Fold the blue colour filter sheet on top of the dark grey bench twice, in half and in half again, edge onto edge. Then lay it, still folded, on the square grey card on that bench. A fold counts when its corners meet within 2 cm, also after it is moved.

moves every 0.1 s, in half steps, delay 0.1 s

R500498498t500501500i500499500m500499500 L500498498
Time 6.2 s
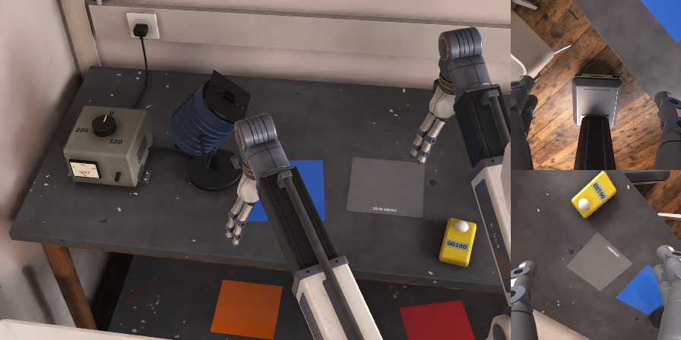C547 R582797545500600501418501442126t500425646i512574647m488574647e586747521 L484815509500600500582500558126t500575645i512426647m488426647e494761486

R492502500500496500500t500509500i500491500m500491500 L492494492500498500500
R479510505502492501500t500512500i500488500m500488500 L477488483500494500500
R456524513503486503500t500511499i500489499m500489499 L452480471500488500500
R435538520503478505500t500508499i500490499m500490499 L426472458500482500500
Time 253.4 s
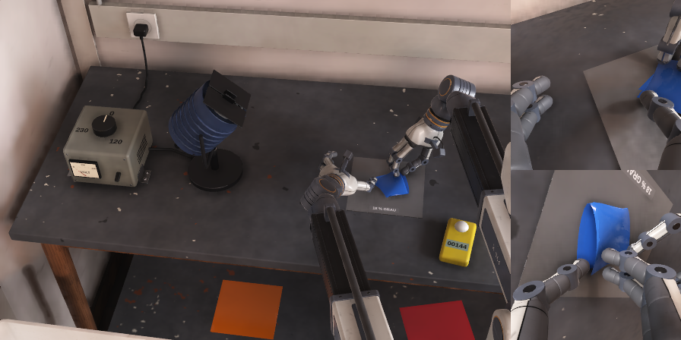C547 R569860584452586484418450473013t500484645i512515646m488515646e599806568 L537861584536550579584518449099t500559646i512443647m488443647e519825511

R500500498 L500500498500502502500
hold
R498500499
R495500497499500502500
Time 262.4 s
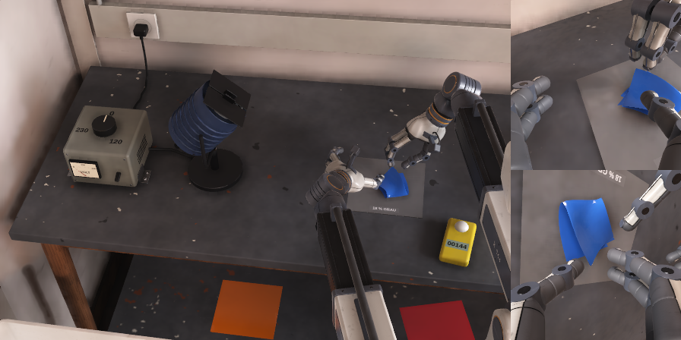C547 R567853584445583496417445494027t500477646i512521647m488521646e601801560 L542852578537550578584519449099t500559645i512443647m488443647e523816505

R500508498499516523500 L535500491
R498510499498514519500 L537500491
R497510497499508513500 L535504491
R497512497502506508500 L531506492
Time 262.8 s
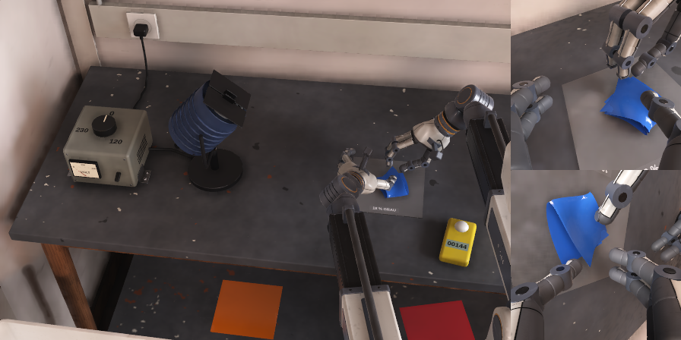C547 R567855584434575501425434502029t500476646i512522647m488522646e606807558 L549853577537550578584519449099t500559645i512443647m488443647e529817504

R497514497 L523510494
R498514499 L516510496
R500510498 L507508496
R500504498 L505504497
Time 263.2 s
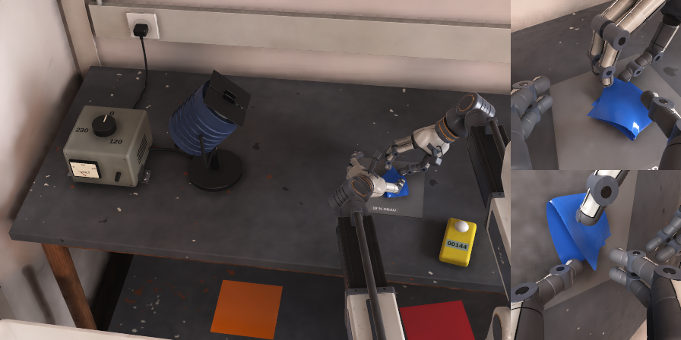C547 R566859584433574502426433502029t500476646i512523647m488522646e607811557 L553855576537550578584519449099t500559645i512443647m488443647e532819503

R500500498
hold
hold
hold
Rt500498500 L500498498
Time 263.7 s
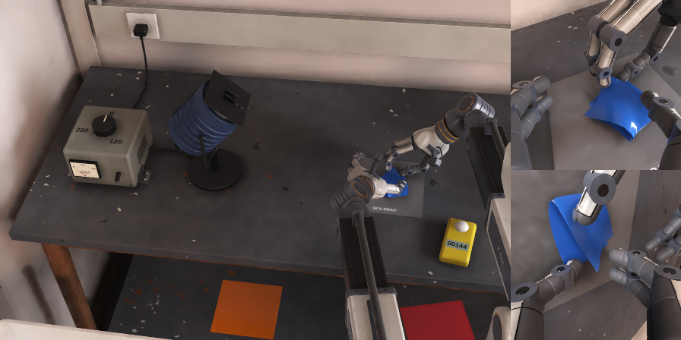C547 R566859584433574502426433502028t500477645i512523647m488522646e607811557 L553855576537550578584519449099t500559645i512443647m488443647e533819503

L500500498
R499500496 L499502496
Rt500498501 L499504496
R500500498t500497501 L500506498
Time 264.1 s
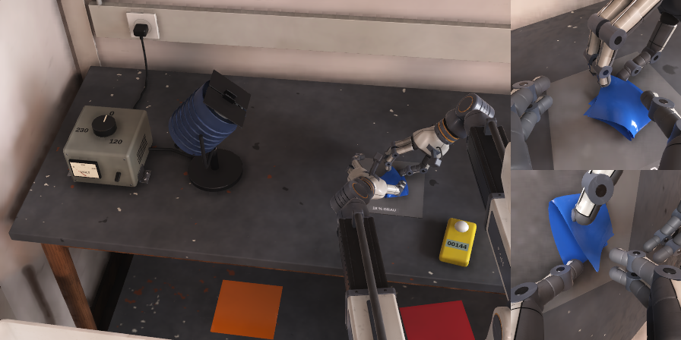C547 R566859584433574502426433502028t500478645i512523647m488522646e607811557 L553856576537550578584519448099t500559645i512443647m488443647e533820503

R500500498 L500508498
L500508498
R500502498t500496501 L500508498
L500508498
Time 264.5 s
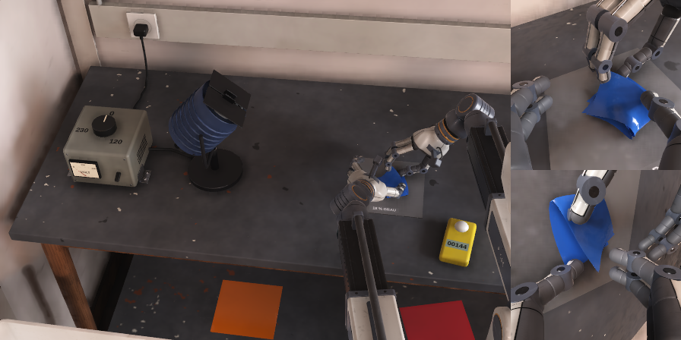C547 R566859584433574502426433502027t500478645i512523647m488522646e607811557 L553859576537550578584519449099t500559645i512443647m488443647e533822503

Rt500495502 L500508498
Rt500494502 L500506498
L501506496
Rt500493502 L502504493
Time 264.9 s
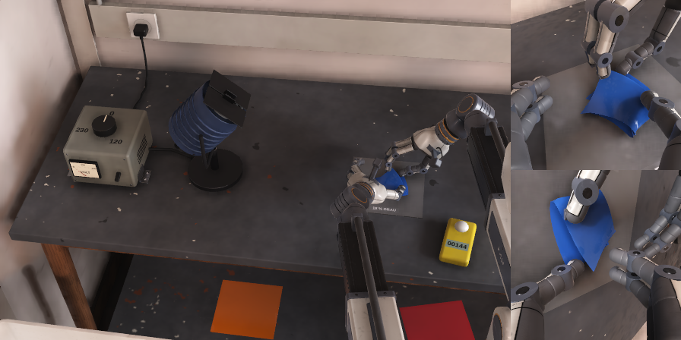C547 R566859584433574502426433502027t500478645i512523647m488522646e607811557 L553861576537550578584519449099t500559645i512443647m488443647e533824503

L504500491
Rt500492502
L502498493
hold
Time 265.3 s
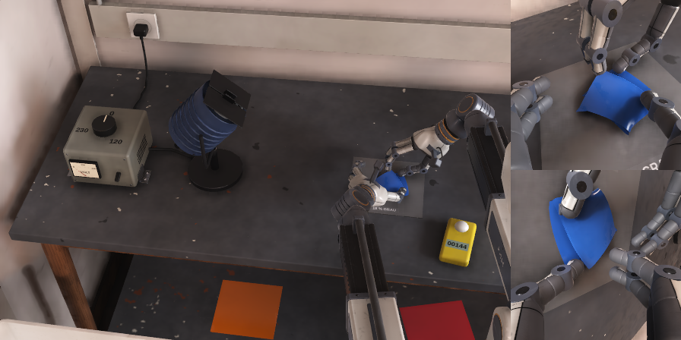C547 R566859584433574503426433502027t500478645i512523647m488522646e607811557 L554861574537550578584519449099t500559645i512443647m488443647e533824502

Rt500491502
hold
Rt500491503
Rt500491503
hold
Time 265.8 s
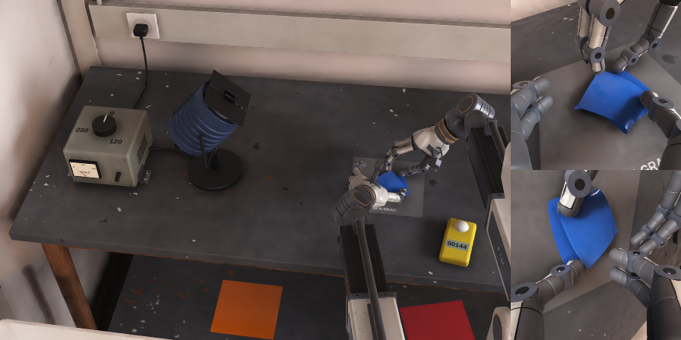C547 R566859584433574503426433502028t500477645i512523647m488522646e607811557 L554861574537550578584519449098t500559645i512443647m488443647e533824502

Rt500490502 L500498500t500501501
hold
L500500500
Rt500490502 L500500500t500501500
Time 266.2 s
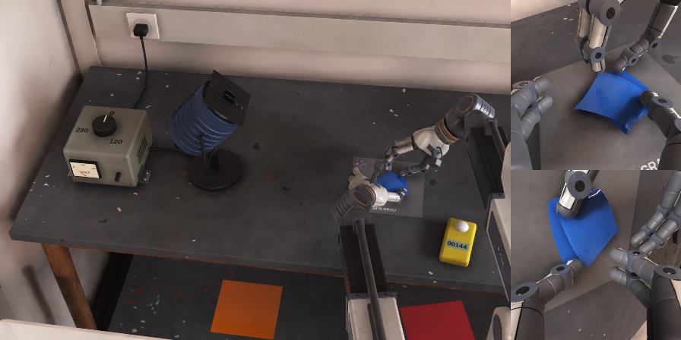C547 R566859584433574503426433502028t500477645i512523647m488522646e607811557 L554861574537550578584519448099t500559646i512443647m488443647e533824502

hold
Rt500490502
Rt500489502
R500500498 Lt500501499
R500496498498498499500
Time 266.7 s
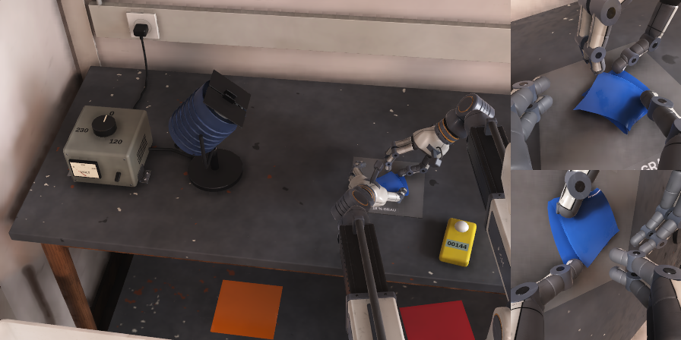C547 R566859584433574503426433502028t500477645i512523647m488522646e607811557 L554861574537550578584519448099t500559646i512443647m488443647e533824502

R500490498497494495500
R500486498498488490500
R498486499498482484500
R498488499497478480500t500504499i500498500m500499500
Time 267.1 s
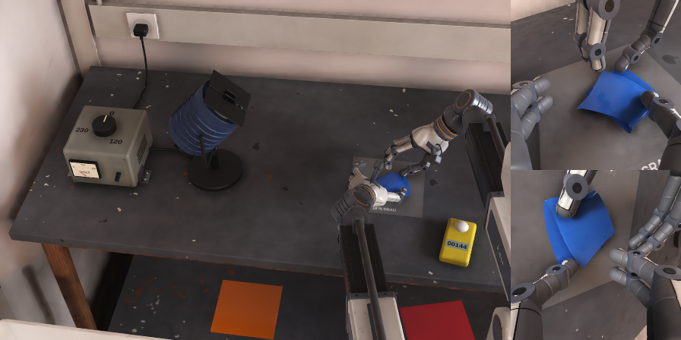C547 R566857583437577498423437499036t500469647i512523647m488522646e604807560 L554861574537550578584519448099t500559645i512443647m488443647e533824502

R495492497497476480500t500513497i500495499m500496499
R497494497499474480500t500519495i500491498m500492498
R497496497499474478500t500503499i500502500m500501500
R495496497501476477500t500497501
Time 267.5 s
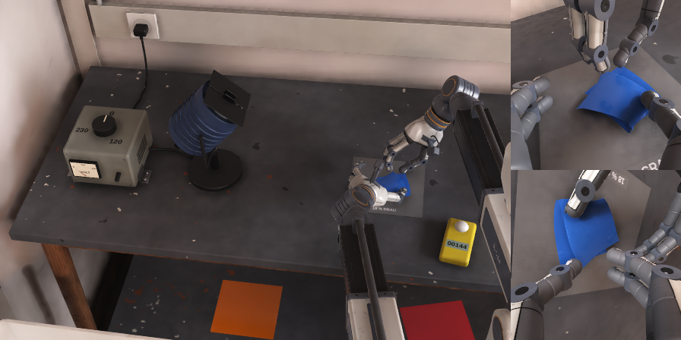C547 R566856583450586487416448485018t500482644i512517645m488518645e596802566 L554861574537550578584519448099t500559645i512443647m488443647e533824502

R495498495501476479500 Lt500500501
R496498493501476479500i500502501m500502501
R497498495503476479500
R497500495503476479500
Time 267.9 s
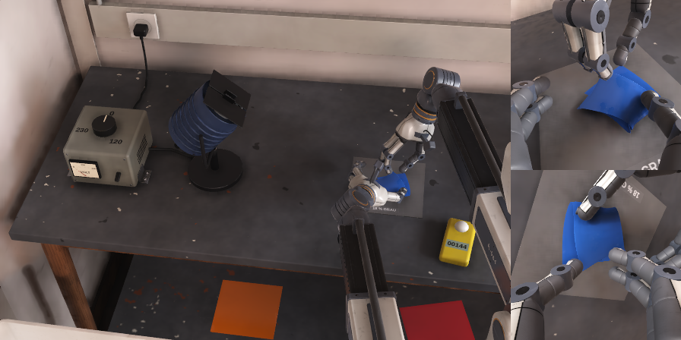C547 R566857582467592480412462470028t500477645i512522647m488522646e587799569 L554861574537550578584519448099t500559646i512443647m488443647e533824502

R497500495503476479500
R497502495504478476500 Lt500500499
R499504494506478476500
R498508492507480478500
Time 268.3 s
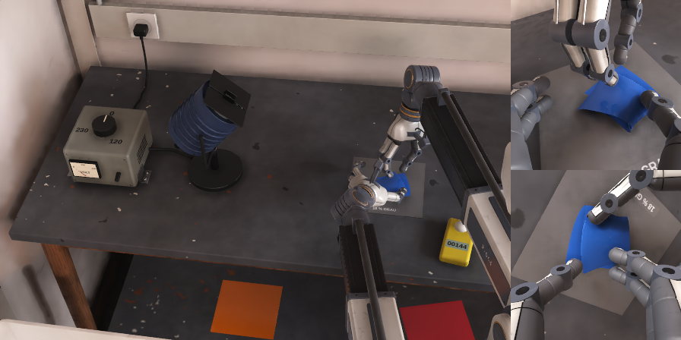C547 R565857582485597478414477455028t500477646i512522647m488522647e577798569 L554861574537550578584518448099t500559646i512443647m488443647e533824502

R499510494506484482500
R497512495503490487500
R499514496502494493500
R499510496
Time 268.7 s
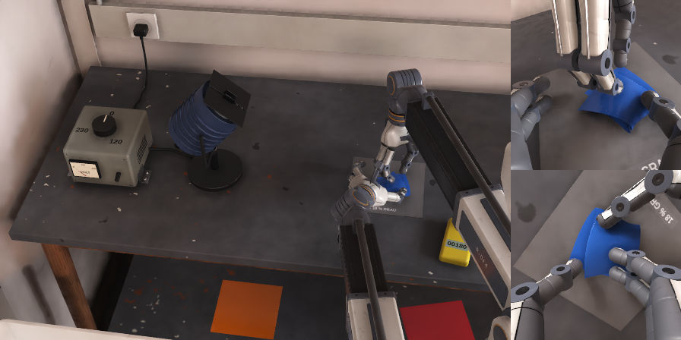C547 R565860581499598480417488446028t500477646i512522647m488522647e572800567 L554861574537550578584519448099t500559645i512443647m488443647e533824502

R500506498
R500504498 Lt500499501
R500504498500500500500
hold
